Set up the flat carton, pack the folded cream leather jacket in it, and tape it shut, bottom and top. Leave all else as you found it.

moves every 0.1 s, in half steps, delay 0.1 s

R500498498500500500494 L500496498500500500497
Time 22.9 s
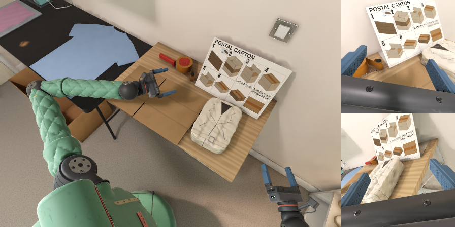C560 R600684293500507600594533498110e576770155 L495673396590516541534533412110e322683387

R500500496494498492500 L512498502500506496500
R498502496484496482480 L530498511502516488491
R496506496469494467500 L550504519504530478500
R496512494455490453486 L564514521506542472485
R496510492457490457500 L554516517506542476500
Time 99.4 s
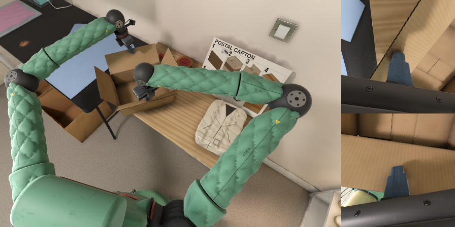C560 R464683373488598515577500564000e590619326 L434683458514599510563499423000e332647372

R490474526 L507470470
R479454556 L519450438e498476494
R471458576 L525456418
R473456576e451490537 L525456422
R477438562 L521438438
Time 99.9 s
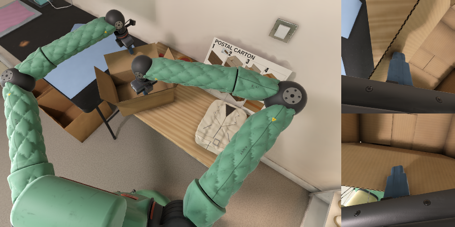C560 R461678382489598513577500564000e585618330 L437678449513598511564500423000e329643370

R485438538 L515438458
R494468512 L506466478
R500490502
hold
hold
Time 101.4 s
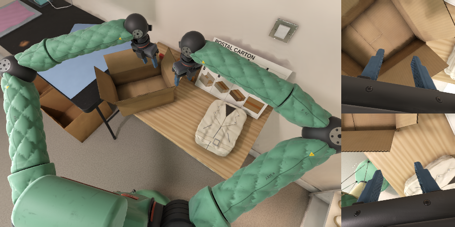C560 R511658381488599506587507549067e613626298 L472658407513599509587493452053e344625370

R627498472490520502500e547546431 L592496394492464496500
R620502474490518502518e539544437 L588498398492464496513
R618508474488518502500e535548441 L588496396492464496500
R610516476488518500506e531548447 L588496398492464496514
R596528480492514500500e525546454 L590498396492464496500
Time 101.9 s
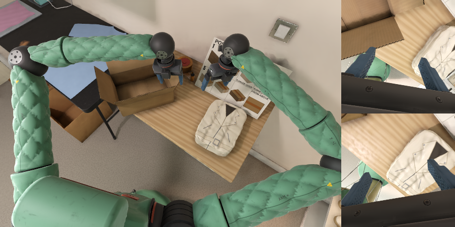C560 R545659374485599499594514532103e627638277 L497658378513599507598488485080e364614369

R580536481496508500500e521542458 L590498398492464496514
R566544483e517540464 L582510403492466496500
R558548487e515540468 L576524411492466496500
R552554489e513536468 L561544429494478496500
R548560489 L545562447498490498500
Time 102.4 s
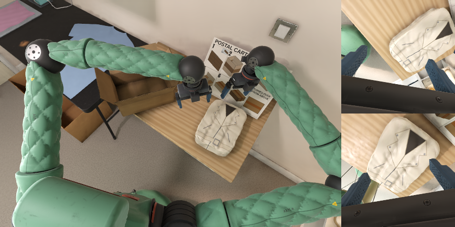C560 R568671369484599496596516525110e633650264 L522661351514599504597485519108e388605365

R548564491 L533586459
R548564491 L525598466
R548566489 L523608470
R542560489 L520600472
R526536492 L510562482
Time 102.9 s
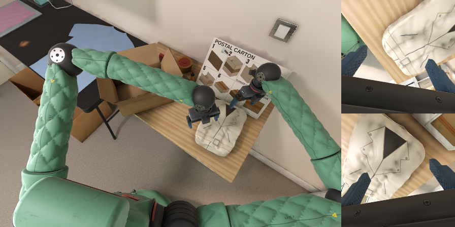C560 R582689367484599496596516525110e636660254 L532685341515599504596485524108e402612367

R506508496 L500520494
R496496498
hold
hold
R500496498500502500500
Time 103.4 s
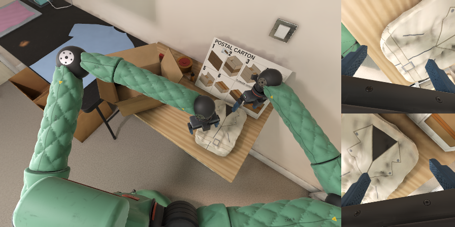C560 R585694366485599496596516525110e636662252 L533694339515599504596485524108e405615368

L498496496
hold
hold
hold
hold
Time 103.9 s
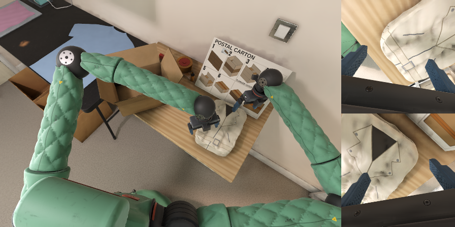C560 R585694366485599497596516524110e636663252 L533694338515599504596485524108e405615368

R498536500 L500534498
R498570500500498500500 L502570498
R498568498 L506570500
R494546498 L506548500
R488526496 L506528500
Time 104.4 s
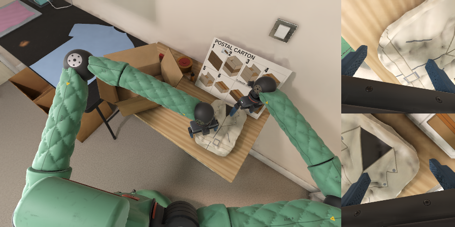C560 R585707367485599496596516525110e636665251 L534707339515599504596485524108e408620370

R484512494 L508512500
R482504494 L512504502
R482500494e498490508 L514500502
R484496494e498490510 L514498502
R484496494 L512496502
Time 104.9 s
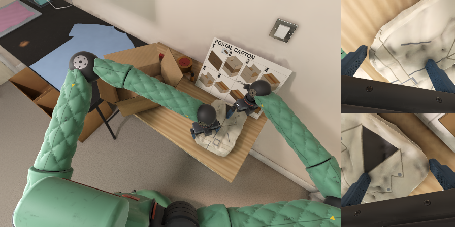C560 R582710365485599496596516525110e636665251 L538710339515599504596485524108e411623370

R484496496 L508496502
hold
R486496494
hold
R486494494 L508494502502500498500
R486480494 L508482502
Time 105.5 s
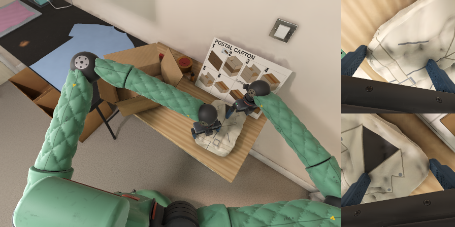C560 R581710366485599497596515525110e636665251 L538710339514599503596485524110e412623370

R486462494 L508462504
R486434494 L508434504
R486414492 L506414504
R486396492 L506398504
R486390494 L506390504
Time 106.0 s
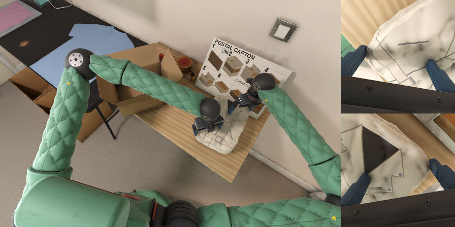C560 R581696366485599497596515525110e636663252 L538696339514599503596486525110e411618368

R486386494e494466524 L508386506
R486384494e492458526 L508384506
R486384494 L508384504
R484386494 L506388504
R476394500 L498396510
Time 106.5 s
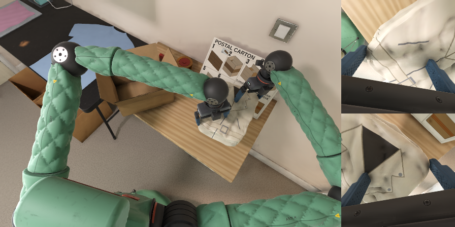C560 R581667366485599497596515525110e635654257 L538667339514599503596486525110e407607363

R466408503 L488410516
R454424509498506500500 L472426528500506496500
R444440511498510500500 L455442537502510496500
R430462517500514502500e483462538 L441462547502512496500
R422476521500516502500 L431476553502516498500
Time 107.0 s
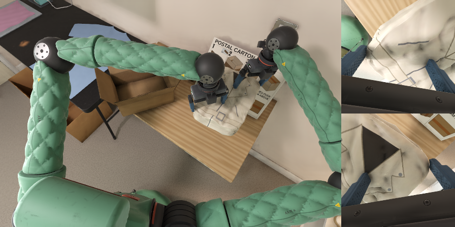C560 R572648370485599498597515518110e630642267 L527648346514599502597486519110e394601362

R414486525498516502500 L425486557502516498500
R405492528498514502500 L417492561502516496500
R403494528500514502500 L415494563500518496500
R403494528500516502500e471464556 L417494563502518496500
R404494526500514502500e467462557 L419496561502516496500
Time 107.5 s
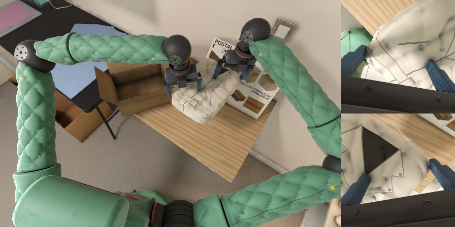C560 R553648378485599500599515505110e626636277 L505647361514599500599486505110e375607366

R404494526500514502500e465466559 L419494559502516496500
R401496528500516502500e463468563 L417494561502516498500
R399496530500516502500e459468567 L419496563502516498500
R399496530500514502500e455468567 L419496561502516496500
R399496528500514502500e451466567 L419496561502516496500
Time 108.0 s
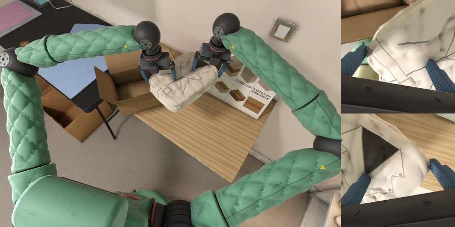C560 R531648388486599502598515489110e617626291 L481648377514599498599486491110e352616368

R397494528500514502500e449468567 L419496561500518496500
R399494528500514502500e447470569 L421494557500518496500
R399496530500514504500e443472569 L421496557502516498500
R399494530500514504500e439470567 L423494557502516498500
R399494528500514502500 L425494557502516496500
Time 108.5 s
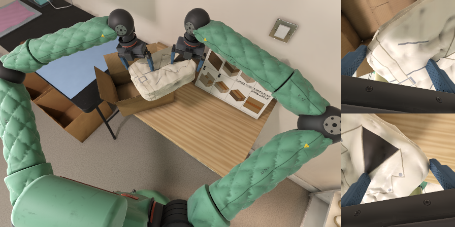C560 R508649397486599504596515475110e605617305 L457648394513599496596486476110e333625366

R397494530500516502500 L423494559500516496500
R395496530500516502500 L421496559500518496500
R395496532502514502500 L423496557502518496500
R395496532502514504500e421476565 L423496557502516496500e470524493
R401494528500512504500 L431494551500516496500
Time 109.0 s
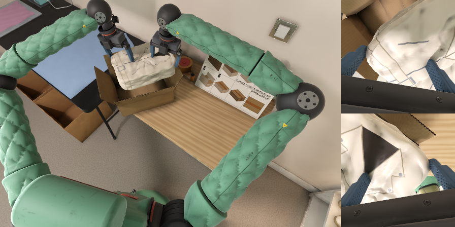C560 R484649406487599506591514461110e589609319 L434649411513599494591486462110e320633362

R434492515500508502500 L462494527
R470494503 L496494504
R490494498 L514492494502502498500
hold
L514492492
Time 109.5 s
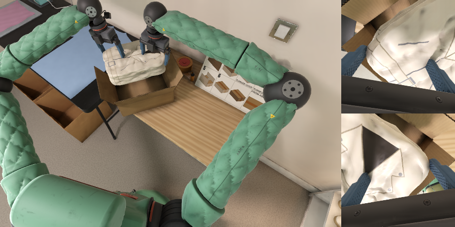C560 R475649409488599506589514456110e580605325 L425649417513599493589486457110e315635360

hold
R486508500 L510508492
R488552498 L512550492
R488590496 L514588492
R490600498e506544526 L514598494
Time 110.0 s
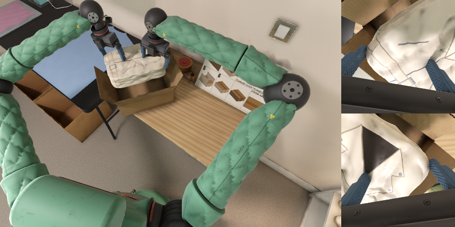C560 R475657409487599507589514456110e580607326 L425657417513599494589486457110e314638360

R488590498e502540526 L514590492
R488584496e500540528 L512584490
R486584496e497544530 L512586490
R488582498e495544530 L512582492
R488586498e495544530 L512586492e502546510
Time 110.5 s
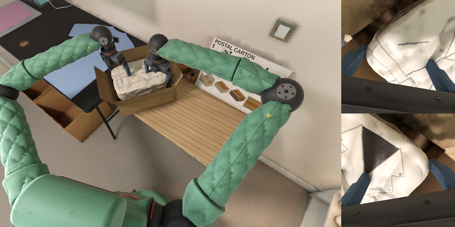C560 R475683409487599507589514456110e584616330 L425683417513599493589486457110e309650361

R488586498e493544532 L512586492e502544508
R488578500e491542530 L512576494e504544510
R488560498 L514560492e508538510
R488538498 L514538492
R488522498 L512522492
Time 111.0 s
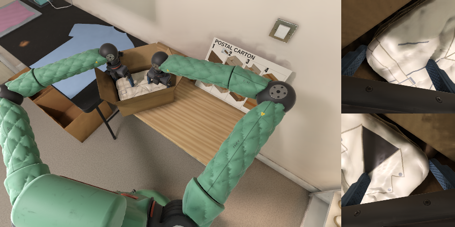C560 R475705409487599506589514456110e584625334 L425705417513599493589486457110e307660361

R488514498 L512514492
R488504500
L514496494
hold
hold
R494496496 L508496498
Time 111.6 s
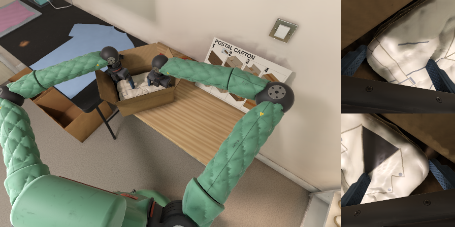C560 R475708409487599506589514456110e584627335 L425708417512599493589486457110e307662361

R500496494 L500496500
R506496492 L494496502
R512490492 L490490504
R508458494 L492458502
R502422496 L498420500
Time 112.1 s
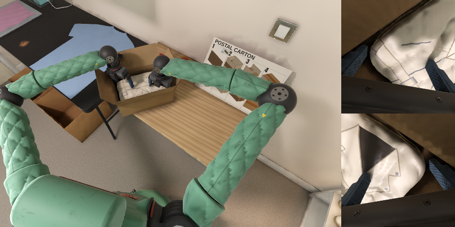C560 R477707408487599507589515456109e586627334 L423707418514599493589485457108e306662361

R500402496e492470492 L502386496e518454506
R500398498e488466492 L502364496e524442506
R498400500e486470494 L504356496e526442508
R498404500e486474496 L502364496e528448506
R498402500e484472496 L494380490500502498500e516452500
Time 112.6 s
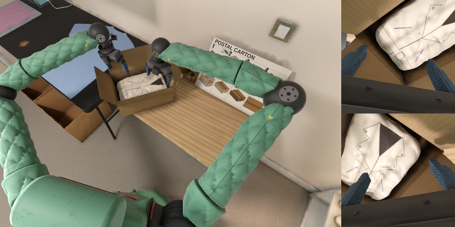C560 R476682407486599507589515456110e586618329 L424674417514599494589485456108e308649360

R498402500e484472498 L482406480506506494497
R502414502e486478500 L467444469520520484500
R508430506502498500500e488486502 L455480461532532475500
R512458512506486496500 L447508453539536467495
R518480514510472494500 L443520447539538465491
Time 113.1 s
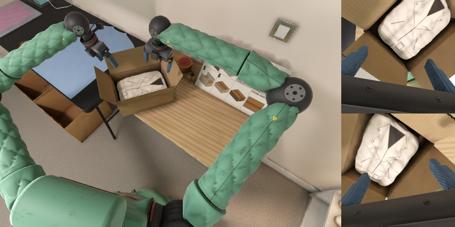C560 R478660409486599508590516458110e584610326 L416658410528596507577482439101e299644352

R522498516512462492500 L439524445539538467500
R528504518512460490500 L441524443541538467496
R528512518514460490500 L443522443539538467500
R530518521514458490500 L443526443539538469500
R532522521514460490500e510524506 L457538453530532475500
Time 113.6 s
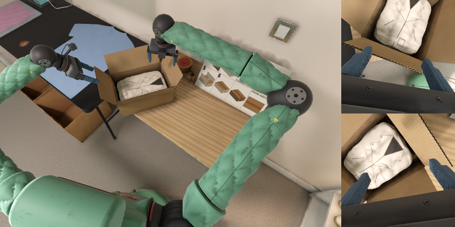C560 R484661414490598515599511495110e586613325 L400665396561576524545492411092e269665324

R532522523514460490500e510522504 L477552468520522480500
R534522525514460490500 L496568484510512488500
R532522523514462490500 L508576496504504496497
R520512512508476494500 L510550500
L504514498
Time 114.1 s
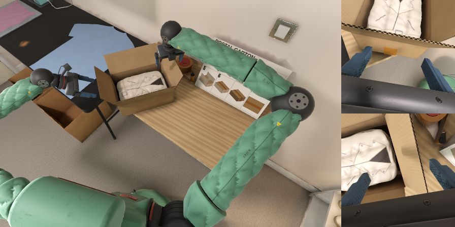C560 R492667421492597524595500531110e591620324 L396682390573564525532500405092e257675304

hold
hold
hold
hold
hold
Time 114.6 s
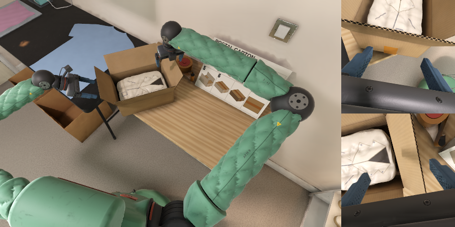C560 R491667421492597524595500532110e591620324 L396682390573564525532500405089e257676304

R502498498
R502496496 L502496498
L504496498
hold
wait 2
R500518496 L508492500
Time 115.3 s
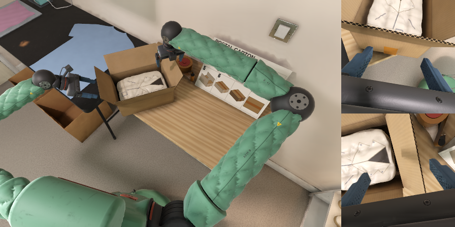C560 R491667421492597524595500532110e592620324 L396682390573564525532500405089e257676304

R498538496 L514486502
R500548498 L516484504
R494540496 L520482506e515492530
R462504485 L540474513
R432474473e458476527 L564468517
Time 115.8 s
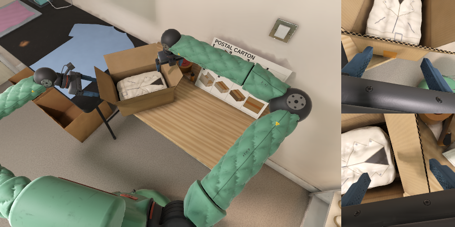C560 R490677420492597524595500532110e592624326 L399680392573564525532500405089e259675308

R420474471e451472529 L576478521
R422486471e453480531 L582490525
R432502475e457490531 L578504523
R436514475 L572514519
R440524477 L564524515
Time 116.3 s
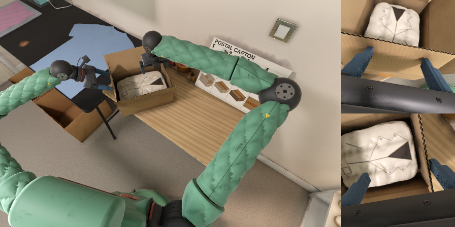C560 R469674413492597524595499532110e579616333 L420677399572564525532500405090e274674331

R446530479 L554532513
R454534481 L546536511e531514537
R466534485 L536540509
R476532490 L528540504
R480534492 L522542502
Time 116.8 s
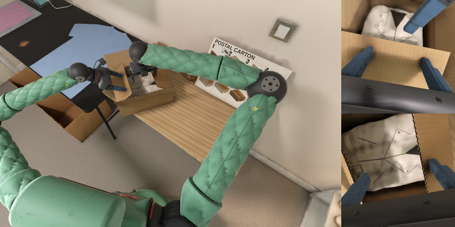C560 R457682409493597524595499532110e574617338 L431685403572564525533500406090e280676338

R482538492e486518520 L516540500
R484542492e488520520 L510534498
R490540496e492524520 L504522498
R494538496e494526518 L502514496
R498528498e496522514 L502506496
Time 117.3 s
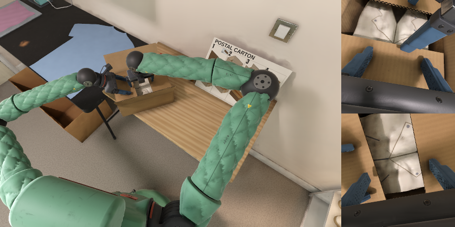C560 R452693407493597524595499532109e570620342 L435695404573564525532500405089e281680340

R502516498 L498496498500500502471
R502504498 L480456504498494506500
L462414511496486510460
R502500498e496510508 L458400525496480510460e502444502
L459406543496474510464
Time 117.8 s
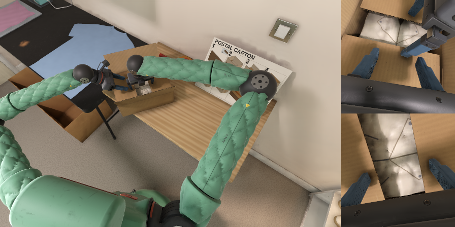C560 R452697407492597524595500532109e570622343 L429684406568568528539500408046e280672339

L465422565498468506500
L471432584500462502487
L472440596500458500500
L472444600500458500494e537466533
L472456602502466502500e537472533
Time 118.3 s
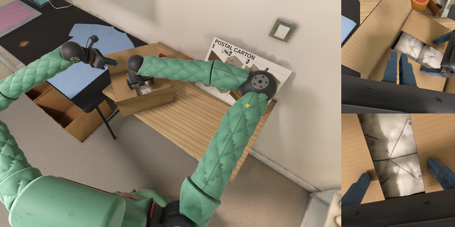C560 R452697407492597524595500532109e570622343 L420666425555571545564499423006e284663343

L470470603502476502500e537484533
L474500594500488500500
L477524578
L483548544502498500500
L492566512
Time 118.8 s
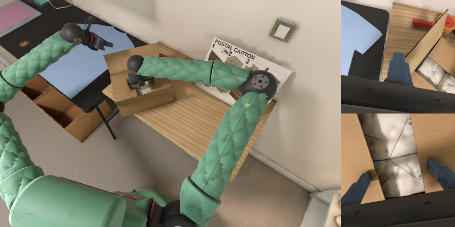C560 R452697407492597524595500532109e570621343 L413663451545571554577499436000e291660349

L496572496
L498572492e490534494
L502544494
L502518496
hold
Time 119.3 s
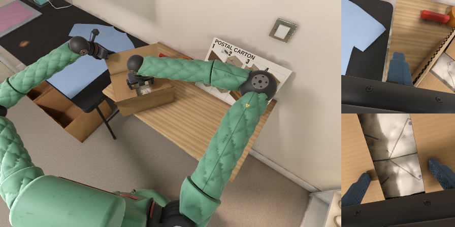C560 R452697407492597524595500532109e570622343 L411680452545571554577500437000e288667347

hold
L506482482
L513470468
L519462452
L521466442
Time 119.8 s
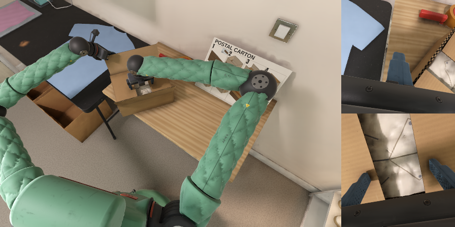C560 R452697407492597524595500532109e570622343 L412678449545571555577500437000e288666347

L523476434500504500500
L525486432500510500500
L527498432500520500500e494504494
L527510434500532500500e488512490
L525522436500538500500
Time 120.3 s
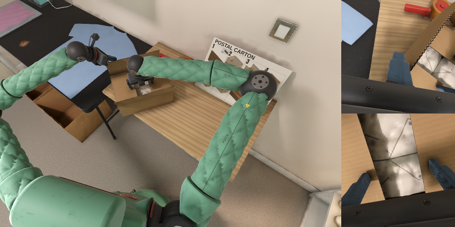C560 R452697407492597524595500532109e570622343 L418673432549571551572500431000e285665344

L525532438500538500500
L523542446500538500500
L521552454498538500500
L517562462498534500500
R504492496500500500482 L512564472500528502500
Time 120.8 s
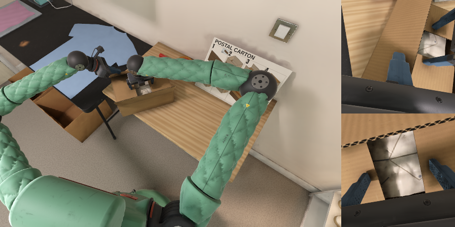C560 R452697407492597524595500532109e570622343 L424682417564570532544500410000e282672341

R506452492 L508556484500516502500
R510406484500500502463 L504540494
R512388478 L502522496
R514390472502500500482e509460470 L502510498
R521400460506500502500e521460460 L502506498e506500506
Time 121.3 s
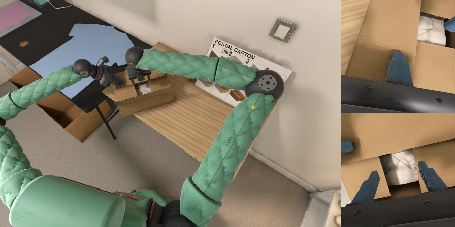C560 R454681405491597524595500532072e573616338 L426694414567570523532500405000e281678340

R527410444512500504485
R533428429516500506500
R533448417520500506500
R534474411522500506500
R534494405522500506500e561506439
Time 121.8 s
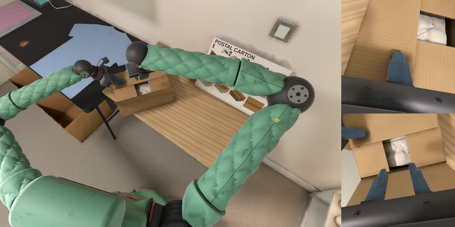C560 R461660389488592536595500532040e585607322 L426695413567570523532500405000e281678340

R532512411520500506500e555514445
R525528424518500506500e547522459
R517548454510500504500e530530487
R506562484502500502500e510530514
R498572502e499532530
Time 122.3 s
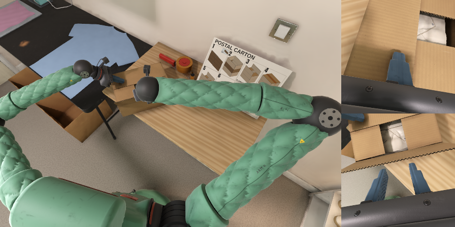C560 R468665368483584552595500532040e599611309 L426695413567570523532500405000e281678340

R498570508e495532532
R500544504
hold
hold
hold
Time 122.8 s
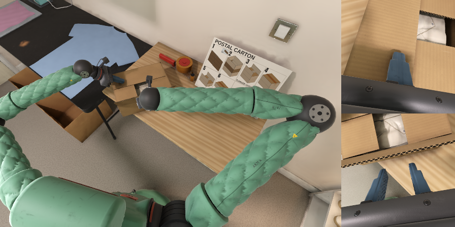C560 R468679369483584551595500532040e599616313 L426695413567570523532500405000e281678340

hold
hold
R500498498
hold
R500496500
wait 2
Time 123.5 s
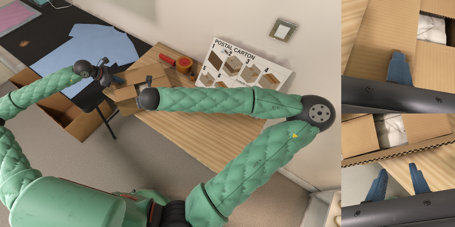C560 R467679370483584551595500532040e598616313 L426695413567570523532500405000e281678340

hold
R496488514
R489476532
R483474548
R481480556e471496532
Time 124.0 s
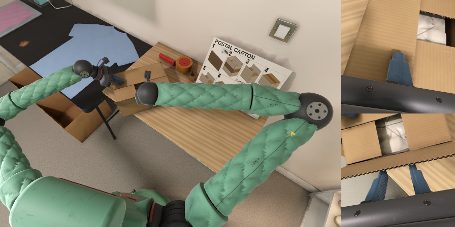C560 R466676374483584551595500532040e597615315 L426695413567570523532500405000e281678340

R481488564e469498535
R479496564e469504537
R479508562e469512541
R479518562e467514543
R481528558
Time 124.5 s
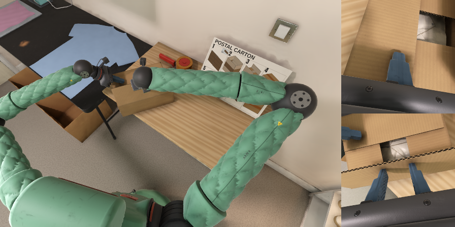C560 R460675392483584551595500532040e589614323 L426695413567570523532500405000e281678340

R483536552
R487544544
R489550538
R494552528e481528532
R496552518
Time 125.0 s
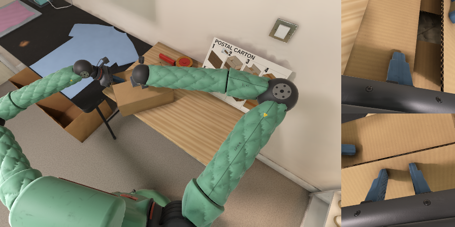C560 R455687404482584551595500532040e582620333 L426695413567570523532500405000e281678340

R498544508
R500532502 L502500500500500502514
R502518498 L502498498500500502509
R502512498 L504496494500500500525
L506496486
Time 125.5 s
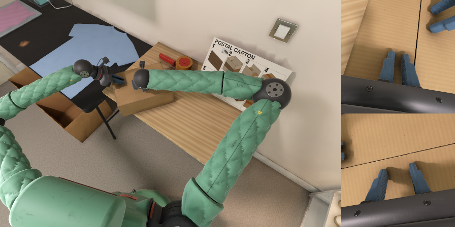C560 R454696407482584551595500532040e581624337 L426695413567570523532500405009e281678340

L508498480500500500540
L510498474
L510498474500500502525
L510500474
L510502478
